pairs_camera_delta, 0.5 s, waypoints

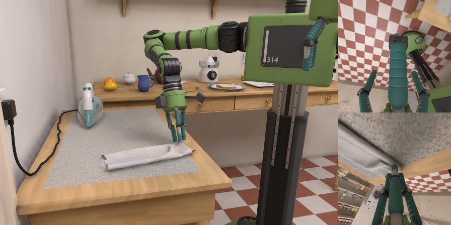R 33 79 842, 14 99 -10, -5 11 99, 20. L 301 -82 509, -1 96 26, -85 -14 50, 102. Camera 328, 1 -96 -26

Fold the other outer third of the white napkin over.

R: position x=-1 y=-26 z=-11 rotation rx=+16.7 ry=-1.8 rz=+7.0 grip=+4 | L: position x=+0 y=+0 z=+0
